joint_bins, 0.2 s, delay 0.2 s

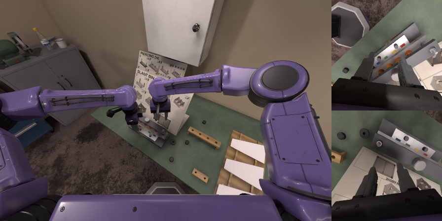R joints 117 7 59 89 -38 -78 86, 473 27 170, 0 0 -100, -7 100 0, 44. L joints 116 45 60 117 -54 -86 8, 438 158 158, 1 1 -100, 99 13 1, 51. Torso joints 786. Base. Head 0 52. Camera 126 0 675, 62 0 -79, 0 -100 0

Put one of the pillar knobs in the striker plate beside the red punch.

131 158 121 152 112 129 111 123 127 99 134 116 134 132 141 148 127 128 128 128 128 128
